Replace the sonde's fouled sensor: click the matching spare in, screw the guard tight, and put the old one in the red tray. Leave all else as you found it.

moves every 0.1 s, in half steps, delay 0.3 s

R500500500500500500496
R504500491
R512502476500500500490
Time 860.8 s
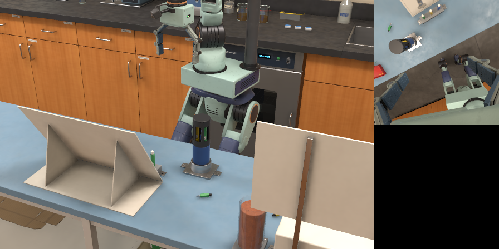C527 R490629618500600500420500560138e521551700

R522506460
R527508451500500500493
R526510445
R530512439500500500491
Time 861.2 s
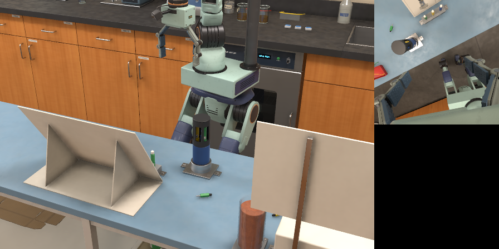C527 R492630614500600500420500560128e522551698

R533518436
R535522437498500500490
R532528440
R531536444498500500491
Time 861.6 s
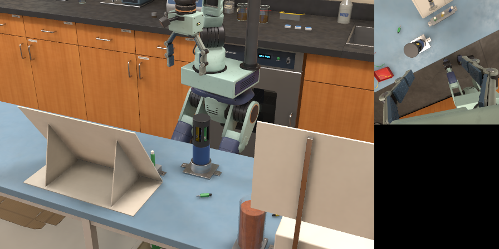C527 R498632602500600501420499560114e524555687

R527542451
R525546457498500500493
R519548466
R512552476498500500496
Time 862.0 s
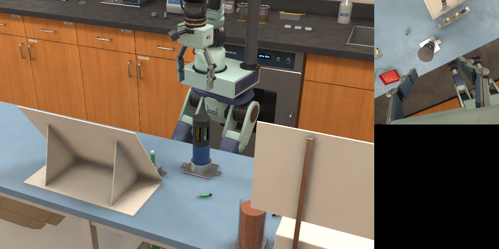C527 R505639589500600501420499560100e527560675

R506550485
R503546495
R502532499
R500514500
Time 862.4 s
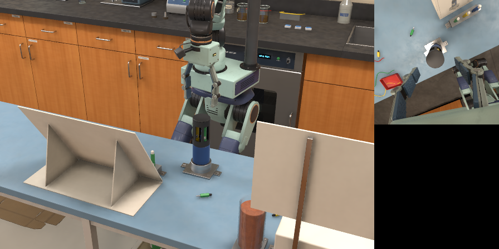C527 R509650582500600501420500560091e529565667

hold
hold
R500500500500500500496
R500510500
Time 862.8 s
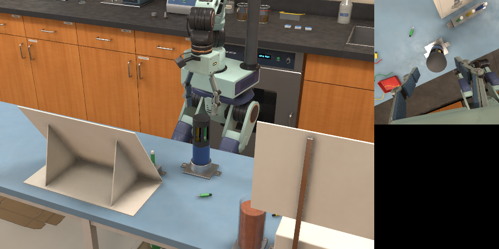C527 R509656582501600500420500560091e529566665

R502522500500500500490
R502530500e510506492
R500534500500500500493
R500534500
R500534500500500500495
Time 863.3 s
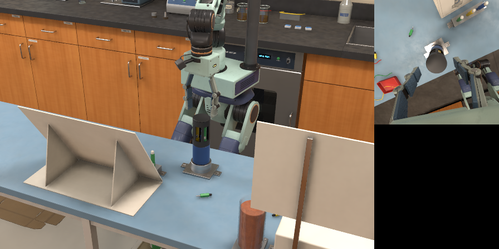C527 R509658582501600500420500560081e529566665

R502528500
R502524500
hold
hold
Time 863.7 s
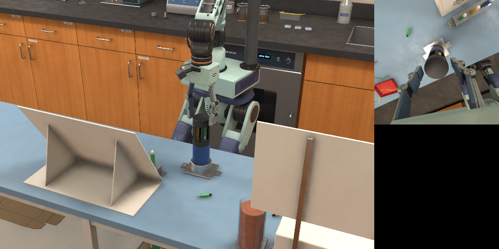C527 R509664582501600501420500560072e530568663

R500500500
hold
R500500500500500500493
R498500500
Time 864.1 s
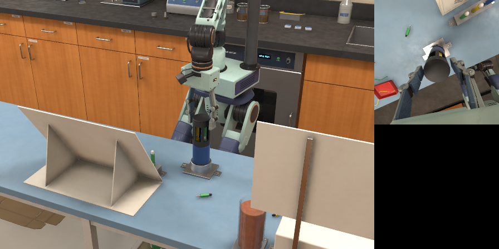C527 R510668582501600500420500560070e530568662

R496500499500500500480
hold
hold
hold
hold
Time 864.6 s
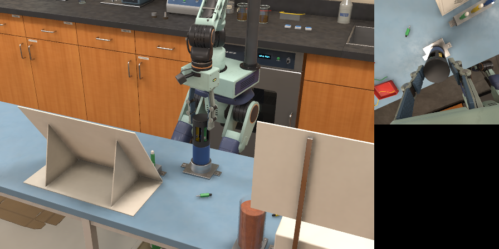C527 R509668582501600500420500560057e530569662

R500500500500500502490
hold
hold
hold
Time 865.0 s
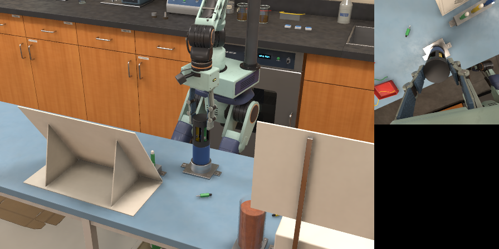C527 R509668582501600500420500560056e530569662

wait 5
R498500500502490500500
R498500500502474500500
R498500500500462500500
R500500500500458502500
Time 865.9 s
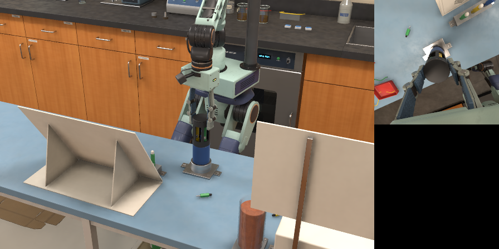C527 R509668582500600500420500560056e530568662

R500500500500456502500
R500500502500456500500
R500500502500460500500
R500500502500460500500
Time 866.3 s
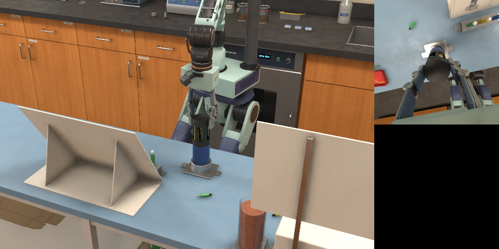C527 R509668582500600500407500536056e529568662

R500500500500458500500
R500500500500460500500
R500500500500460500500
R500500500500460502500
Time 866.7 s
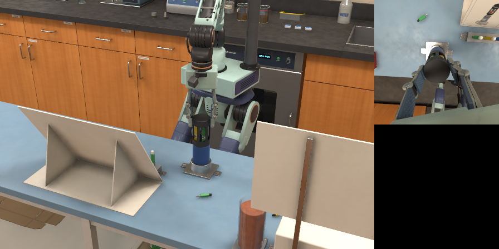C527 R510668582500600500400500505056e526568663

R500500500500460502500
R500500500500462500500
R500500500500476500500
hold
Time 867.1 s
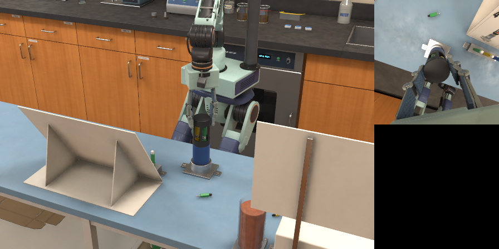C527 R510668582500600501403500475056e524568663

hold
R500500500500492502500
R500500500500454502500
R500498500500414500500
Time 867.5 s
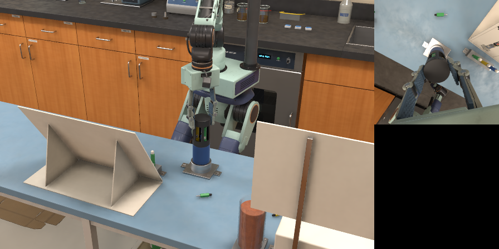C527 R510668582500600501408500461056e523567663

R500498502500396500500
R500498502500394500500
R500498502500390500500
R500498502500390500500
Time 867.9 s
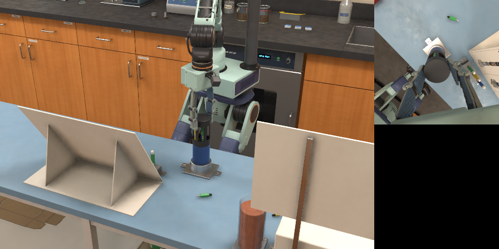C527 R510668582500600501433500425056e521567663

R500498502500392500500
R500498502500392500500
R500498502500392500500
R500498500500392500500
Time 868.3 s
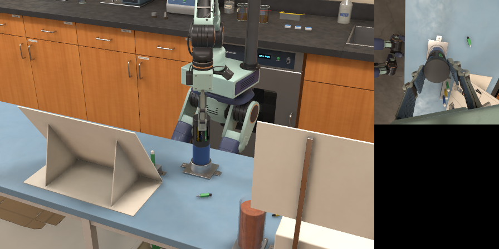C527 R510668582499600500500500400056e515567664

R500498500500392500500
R500498500500394500500
R500498500500408500500
R500498500500422500500
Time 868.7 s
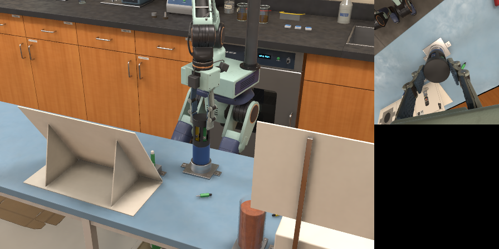C527 R510668582499600500580500440056e510567665

R500498500500448500500
hold
hold
hold
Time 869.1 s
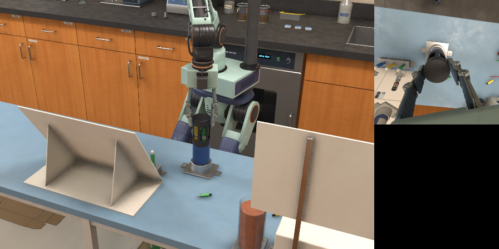C527 R510668583500600499600500501056e504568665

R500498500500500500500
R500496500e489504501
Re489502501
hold
